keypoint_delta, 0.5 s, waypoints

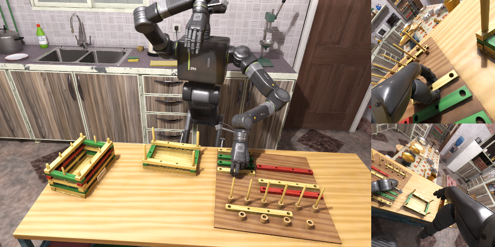R 63 304 1100, 0 100 0, -26 0 -97, 96, tips 15 -12 123, 21 106 124, 4 106 125, -13 107 122, -28 104 102. L 232 782 837, 0 100 0, 14 0 99, 18, tips 15 -30 124, 24 -63 125, 7 -62 125, -10 -40 61, -21 -40 55. Base. Camera 806, 1 54 84, 100 -2 0

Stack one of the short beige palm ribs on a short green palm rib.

R500500500t500500500 L484438504498500486500500516t501489497i499506498m500506498r500499497l500499497 B500500500
